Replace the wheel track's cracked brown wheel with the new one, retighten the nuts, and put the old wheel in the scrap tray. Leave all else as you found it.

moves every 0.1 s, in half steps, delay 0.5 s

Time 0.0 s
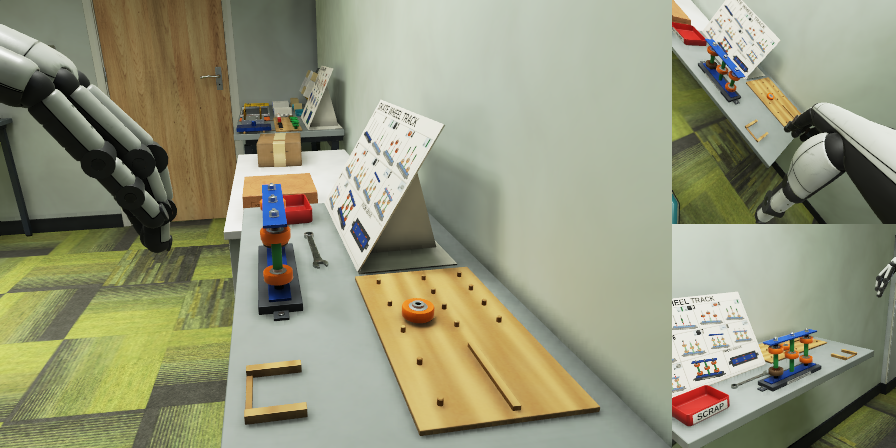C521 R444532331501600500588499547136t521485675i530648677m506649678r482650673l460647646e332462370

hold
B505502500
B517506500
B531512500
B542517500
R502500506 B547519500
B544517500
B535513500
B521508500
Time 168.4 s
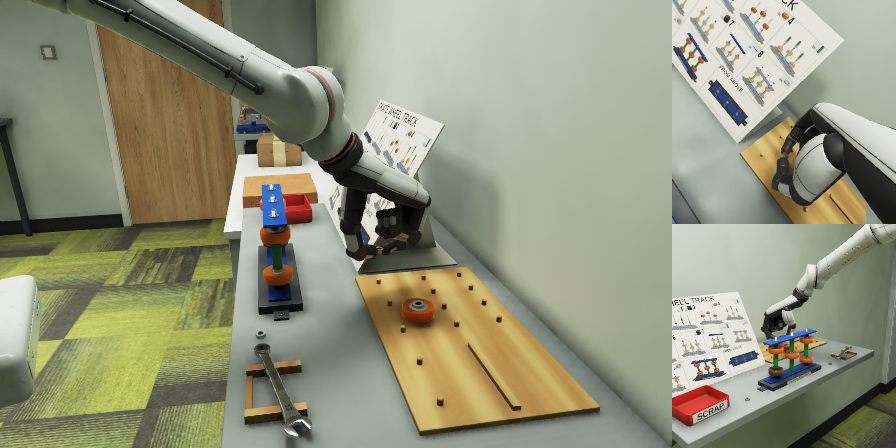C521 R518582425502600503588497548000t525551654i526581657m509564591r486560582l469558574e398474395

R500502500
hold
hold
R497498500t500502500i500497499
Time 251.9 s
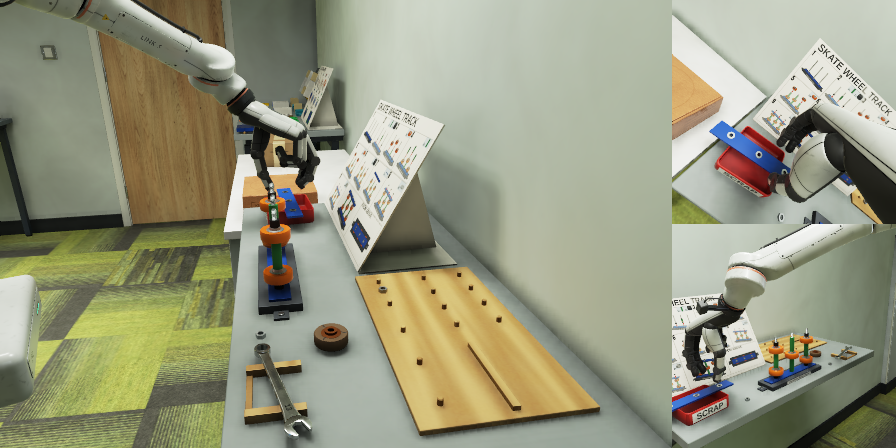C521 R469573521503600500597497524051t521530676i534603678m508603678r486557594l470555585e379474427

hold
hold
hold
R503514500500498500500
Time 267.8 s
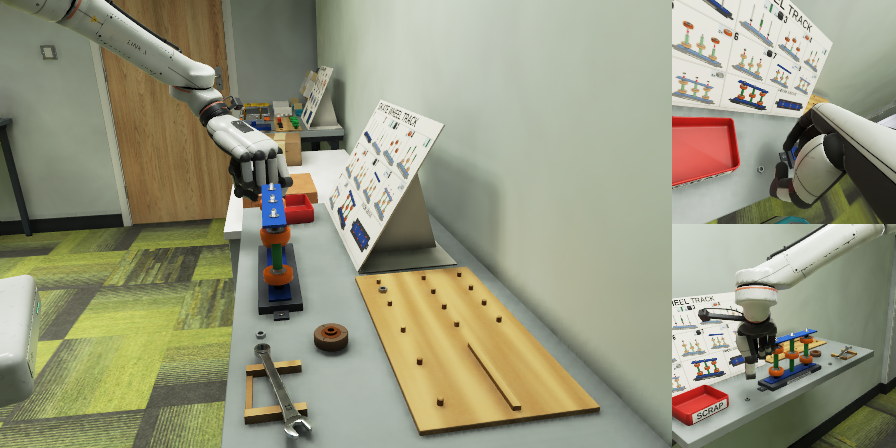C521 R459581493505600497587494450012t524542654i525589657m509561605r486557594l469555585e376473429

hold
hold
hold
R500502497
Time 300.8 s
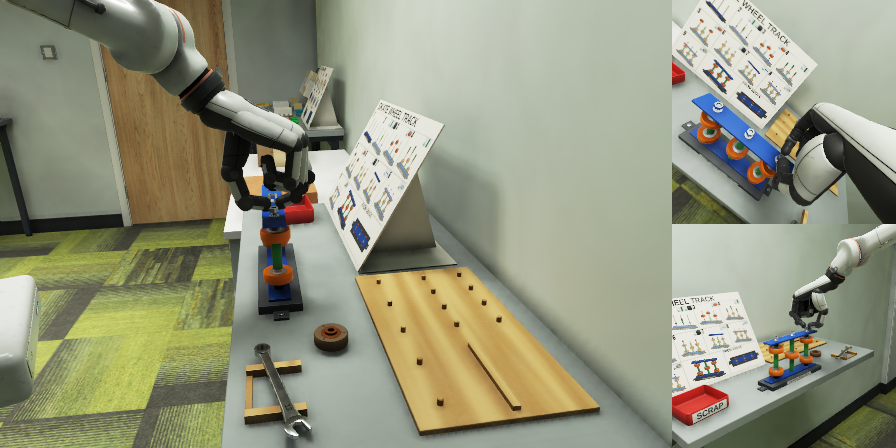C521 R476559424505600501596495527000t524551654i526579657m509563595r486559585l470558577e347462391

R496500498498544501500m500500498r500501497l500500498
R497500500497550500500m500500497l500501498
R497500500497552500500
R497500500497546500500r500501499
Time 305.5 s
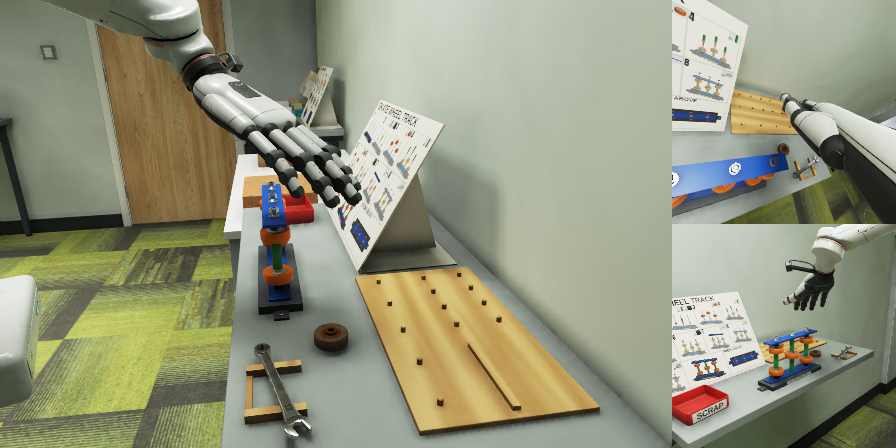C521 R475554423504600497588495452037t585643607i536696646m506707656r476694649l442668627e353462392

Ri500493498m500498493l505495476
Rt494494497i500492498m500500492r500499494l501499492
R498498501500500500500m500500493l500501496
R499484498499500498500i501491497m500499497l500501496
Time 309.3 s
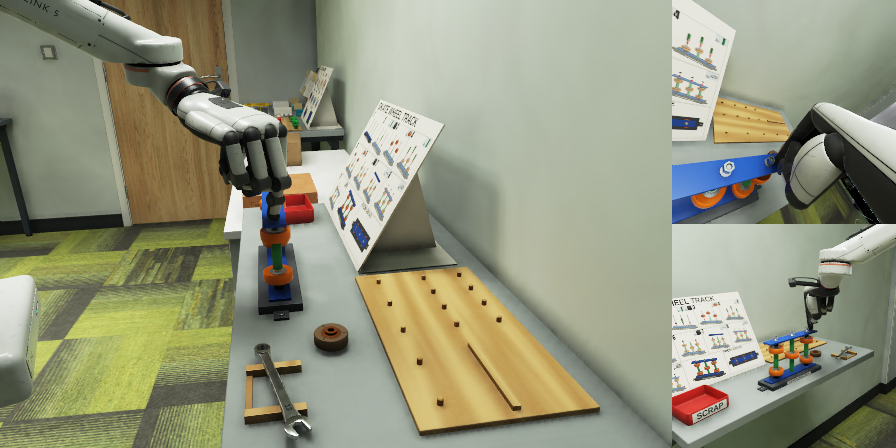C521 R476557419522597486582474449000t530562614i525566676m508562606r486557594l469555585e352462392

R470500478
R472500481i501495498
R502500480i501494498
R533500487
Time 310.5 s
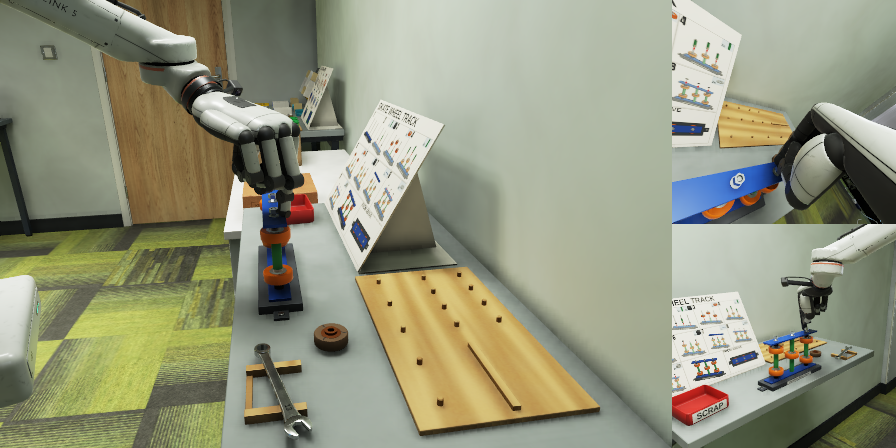C521 R480557424521597486582475449000t530562614i525565676m508562606r486557594l469555585e356462394

R504498479i501493498
R535500486i501495498
R540502519i500499500
R526500543i500502501
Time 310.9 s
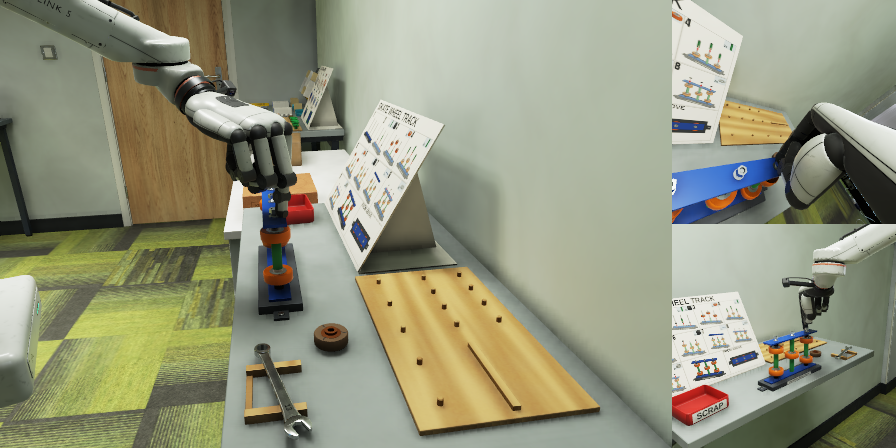C521 R476557423522597486582474449000t530562614i524573678m508562606r486557594l469555585e353462392

R499498531
R479498506
R476498486
R477500477
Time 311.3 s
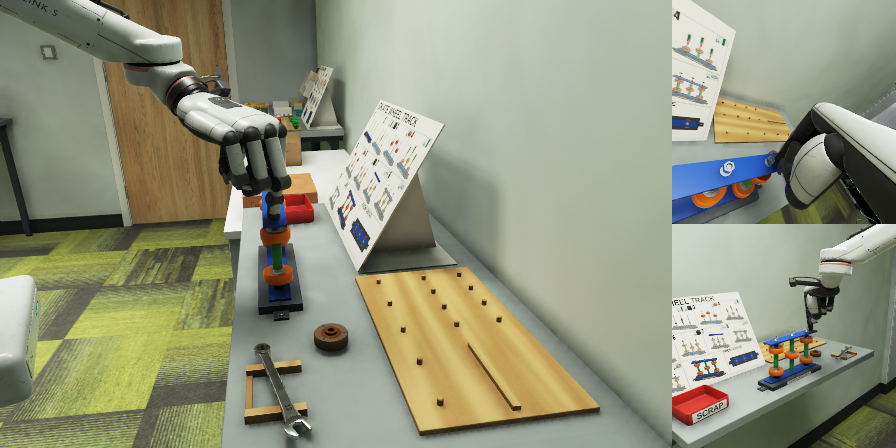C521 R476557419522597486582474449000t530562614i525566676m508562606r486557594l469555585e352462391

R470500478i500496499
R474498483i500494498
R504498479i501493498
R530500477i501495498
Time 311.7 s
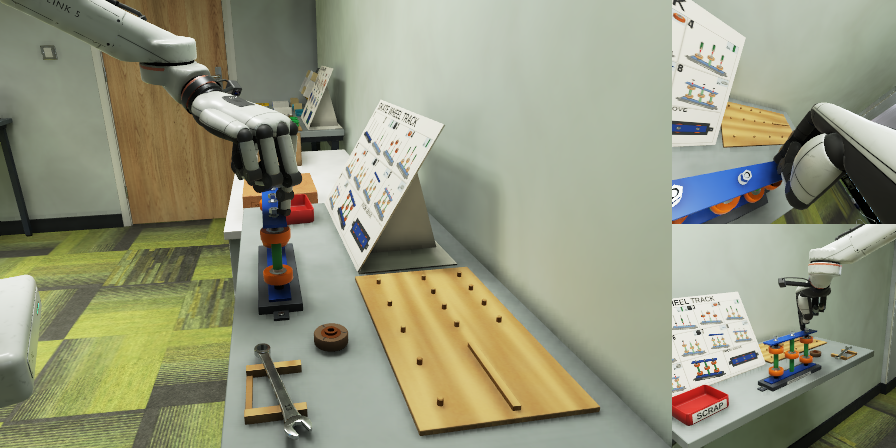C521 R478557425522597486582474449000t530562614i525569677m508562606r486557594l469555585e355462394

R525502483i500499500
Ri500502501
Ri499502501
Ri499503501
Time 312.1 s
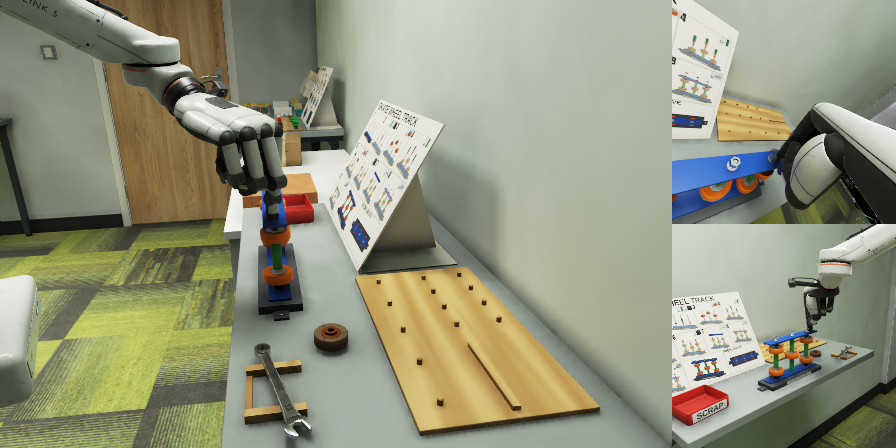C521 R473557421522597486582474449000t530562614i524570678m508562606r486557594l469555585e350462390

hold
R500498500
R505498509
R516498536
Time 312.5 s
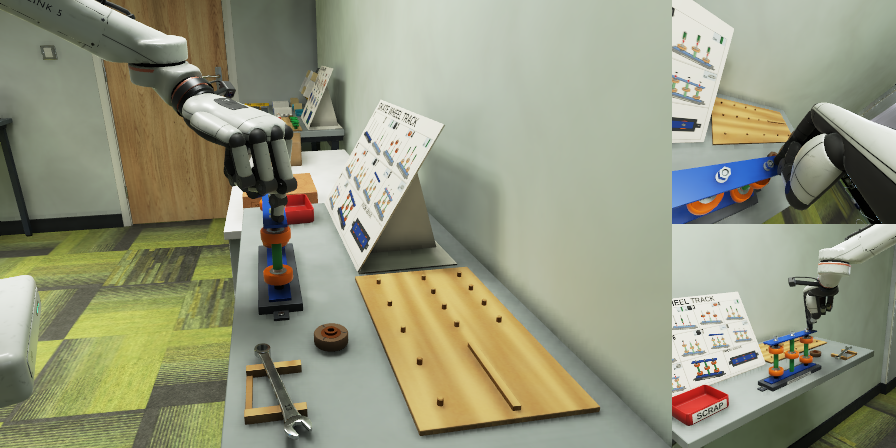C521 R477557418522597486582475449000t530562614i525565676m508562606r486557594l469555585e352462391

R517500548
R498500530
R478500502
R476498483
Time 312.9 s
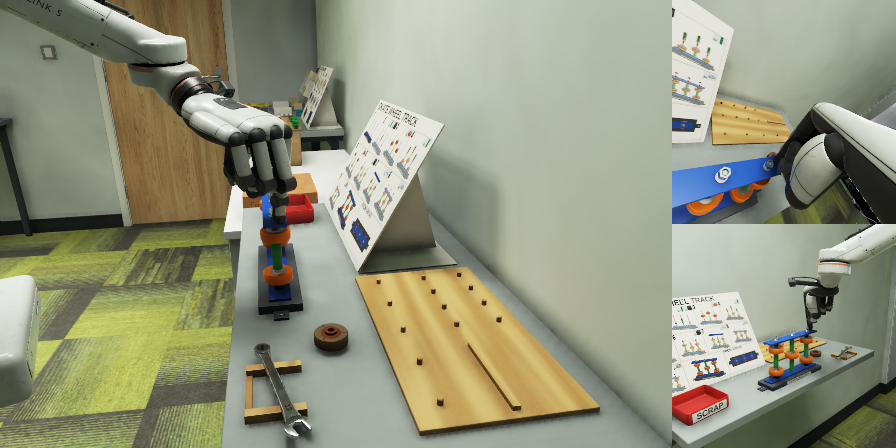C521 R477557418522597486582474449000t530562614i524568677m508562606r486557594l469555585e352462391

R477498477
R471500479i501494498
R477500480
R508500478i501493498
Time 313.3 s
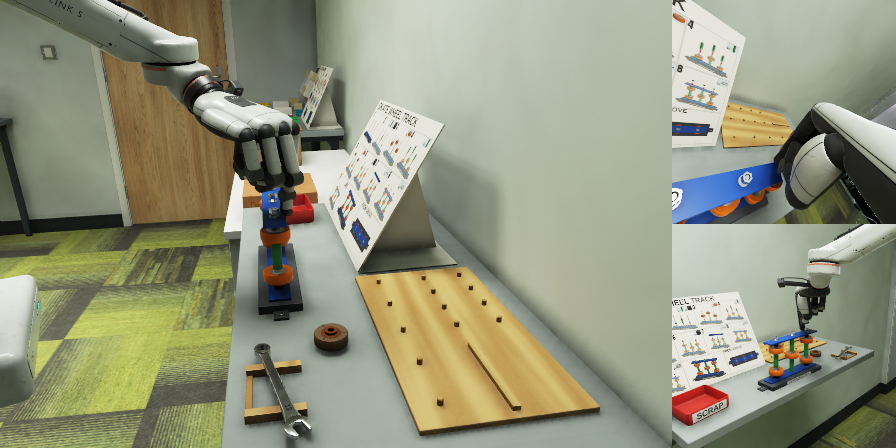C521 R478557425522597486582474449000t530562614i524570678m508562606r486557594l469555585e355462394

R534500488i501495498
R538500523i500501500
R525498544i500501500
R497498528
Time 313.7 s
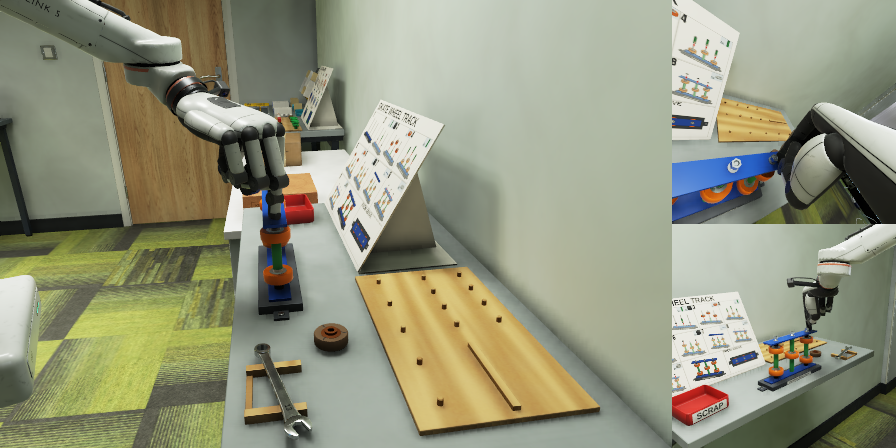C521 R473557421522597486582474449000t530562614i524571678m508562606r486557594l469555585e351462391

R478498502i500499500
R476498486i500499500
R477500477i500498500
R470500478i500498499
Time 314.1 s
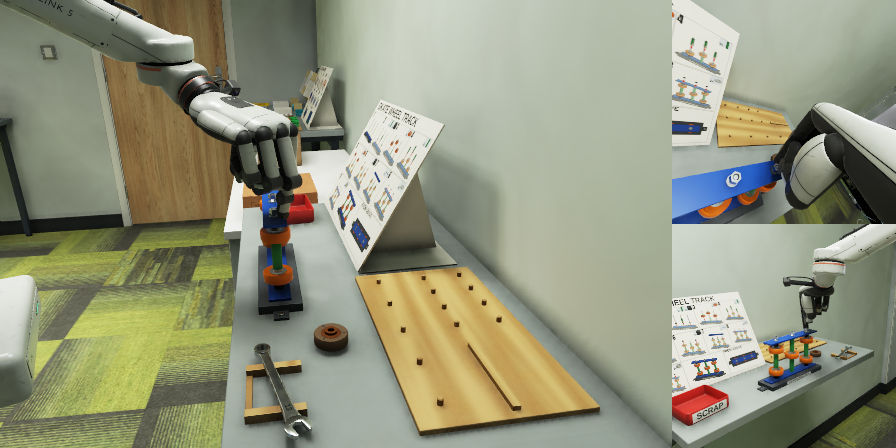C521 R479557423522597487582475449000t530562614i525566676m508562606r486557594l469555585e354462393

R475500481i501495499
R507500479i501495498
R534500488i500497499
R540500522i499500500
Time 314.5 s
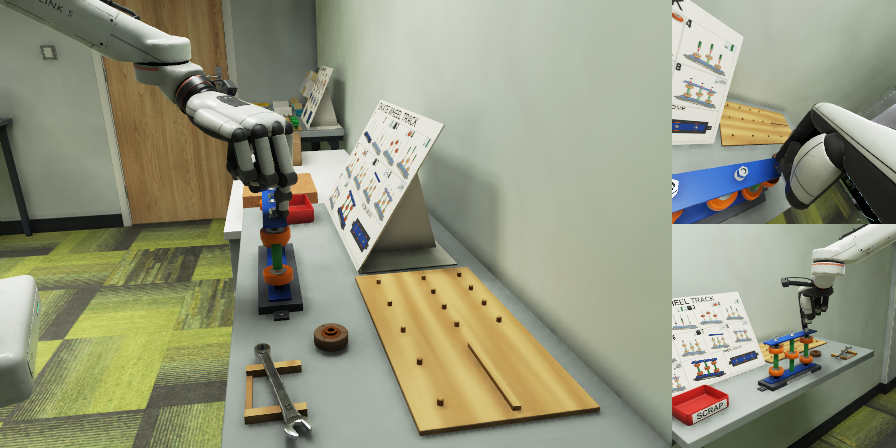C521 R476557424522597486582474449000t530562614i524573678m508562606r486557594l469555585e354462393

R525498544i500497499
R497498528i500501500
R478498502
R475500484i500502501
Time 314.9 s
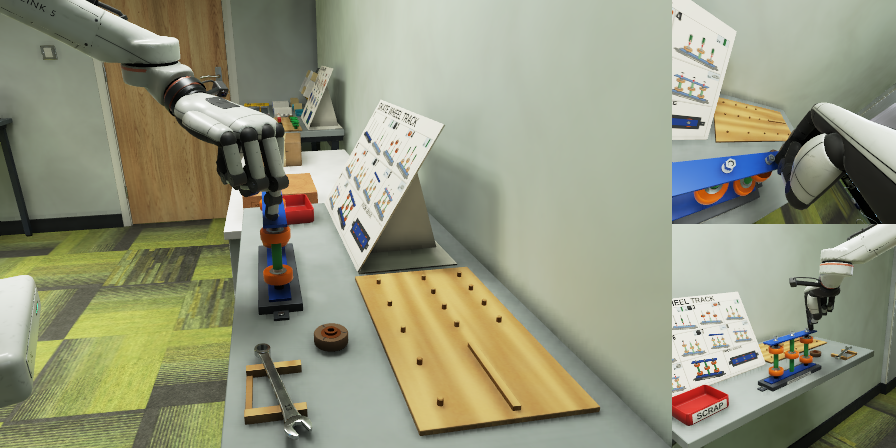C521 R476557419522597486582474449000t530562614i525567676m508562606r486557594l469555585e352462392

R476500476i499503501
R466500476i500498499
R475498481
R508500478i500497499
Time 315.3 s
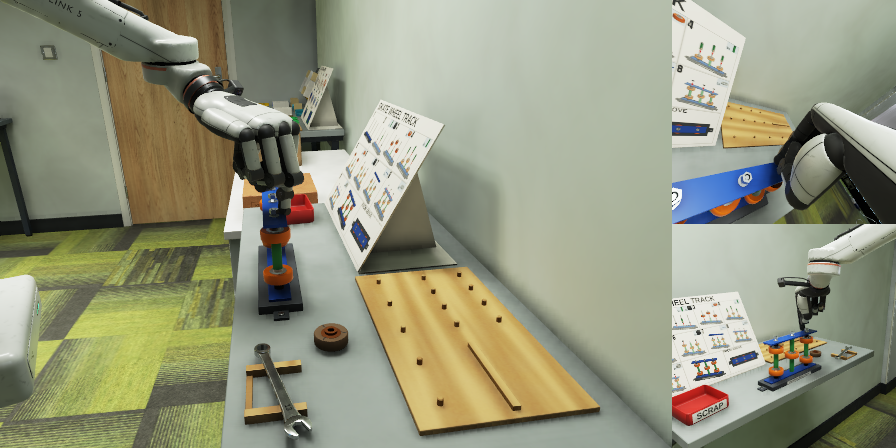C521 R478557425522597486582474449000t530562614i525565676m508562606r486557594l469555585e356462394

R536500487i500501501
R538500523i500497499
R522498544i500497499
R497498528i500499500
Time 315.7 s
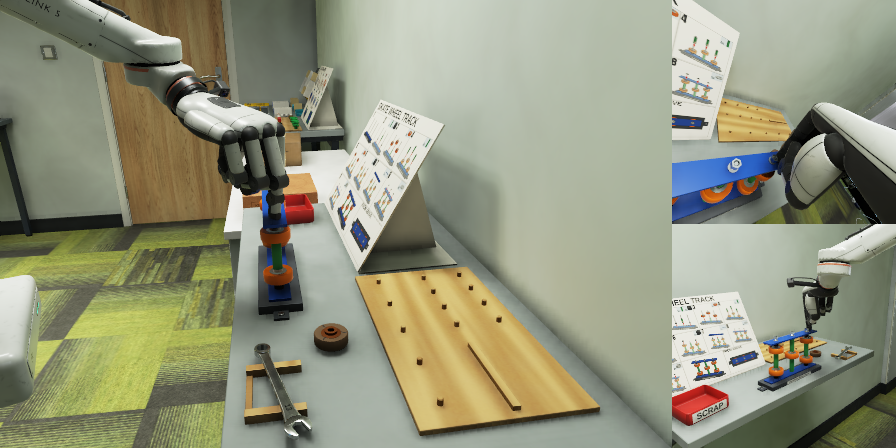C521 R473557421522597486582474449000t530562614i524572678m508562606r486557594l469555585e351462391

R480498503
R476498486
R477500477
R470502478i501496499
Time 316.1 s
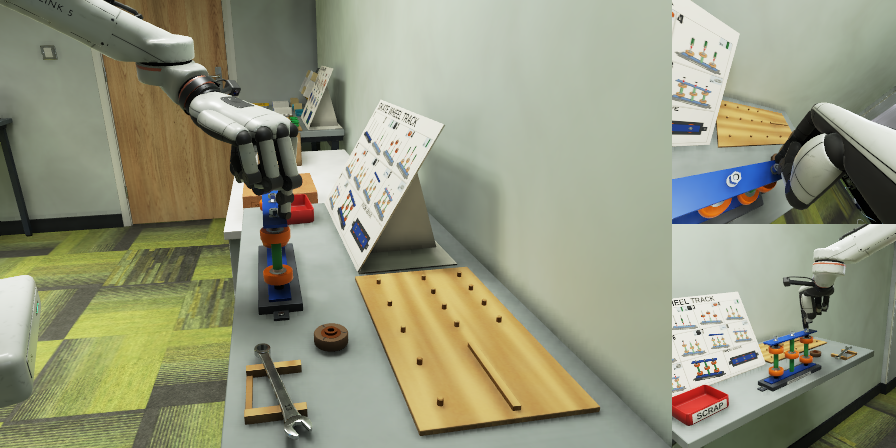C521 R479557423522597487582475449000t530562614i525566676m508562606r486557594l469555585e354462393

R477498480i501496499
R508498478i501495498
R531500478i501495498
R522502486i500499500
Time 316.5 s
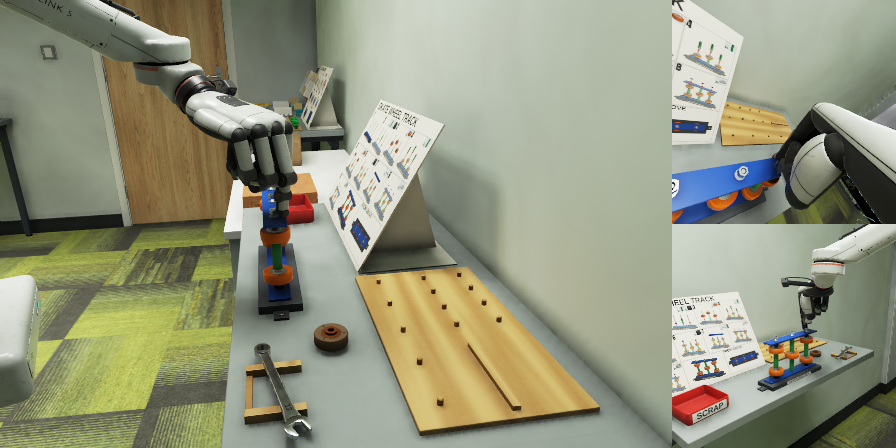C521 R476557423522597486582474449000t530562614i523574679m508562606r486557594l469555585e353462392

Ri500499500
Ri500498500
Ri500499500
R500498500i499502501
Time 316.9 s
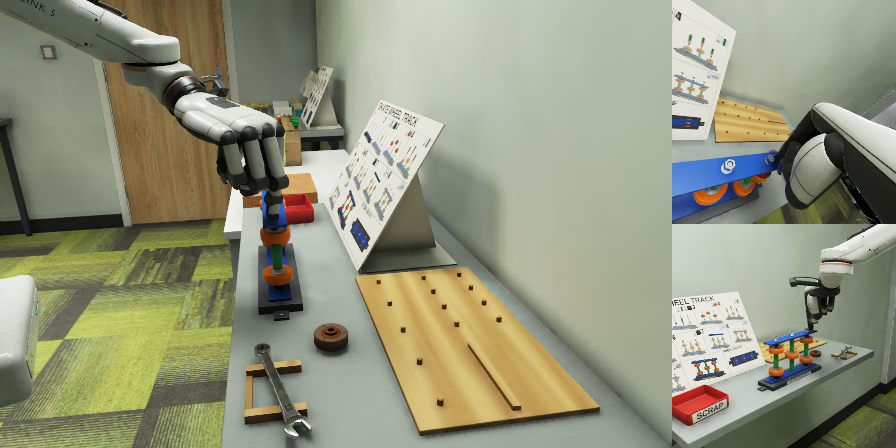C521 R476557418522597486582474449000t530562614i525567676m508562606r486557594l469555585e351462391

R505498509
R516500536
R517500548i500501500
R498500530
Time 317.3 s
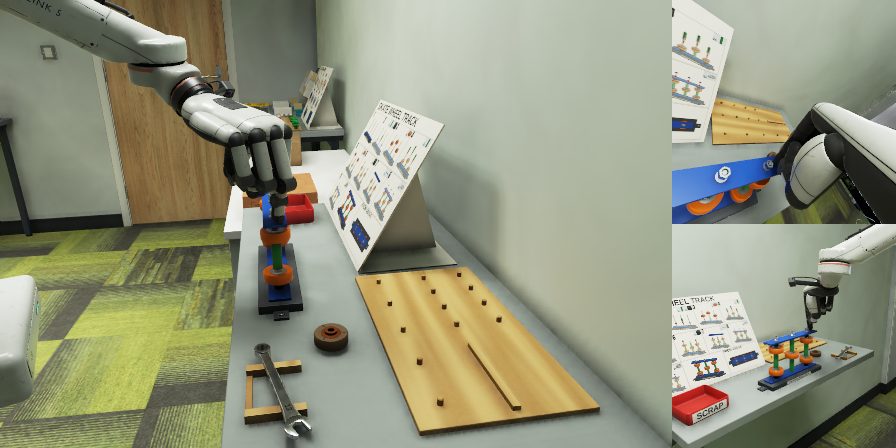C521 R477557418522597486582474449000t530562614i525566676m508562606r486557594l469555585e352462391

R480498503
R478498484
R476500476i499502501
R466500476
